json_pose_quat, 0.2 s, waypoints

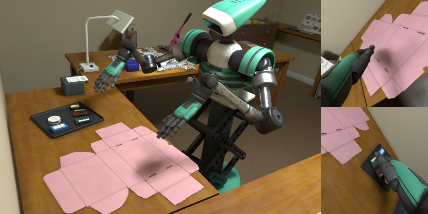R 566 -248 966, -5 -11 -99, 98 21 -7, 28, tips 55 104 75, 27 141 101, 5 153 102, -18 145 97, -39 121 87. L 566 247 966, -5 12 -99, -98 21 7, 28, tips 55 -104 75, 26 -140 101, 4 -154 102, -18 -145 97, -40 -124 84. Base. Camera 1233 856 1525, -59 -66 -46, -77 63 8
{"right": {"position": [0.566, -0.248, 0.966], "rotation": [0.017, 0.626, 0.777, -0.059], "gripper": 0.028, "thumb": [0.055, 0.104, 0.075], "index": [0.027, 0.141, 0.101], "middle": [0.005, 0.153, 0.102], "ring": [-0.018, 0.145, 0.097], "little": [-0.039, 0.121, 0.087]}, "left": {"position": [0.566, 0.247, 0.966], "rotation": [0.019, -0.626, 0.777, 0.059], "gripper": 0.028, "thumb": [0.055, -0.104, 0.075], "index": [0.026, -0.140, 0.101], "middle": [0.004, -0.154, 0.102], "ring": [-0.018, -0.145, 0.097], "little": [-0.040, -0.124, 0.084]}, "base": [0.000, 0.000, 0.000]}

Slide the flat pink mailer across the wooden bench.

{"right": {"position": [0.567, -0.248, 0.965], "rotation": [0.017, 0.626, 0.777, -0.060], "index": [0.027, 0.143, 0.097], "little": [-0.040, 0.123, 0.085]}, "left": {"position": [0.567, 0.247, 0.965], "rotation": [0.015, -0.628, 0.776, 0.057], "index": [0.026, -0.143, 0.097], "middle": [0.004, -0.153, 0.102], "little": [-0.040, -0.123, 0.085]}, "base": [0.013, 0.057, -0.055]}
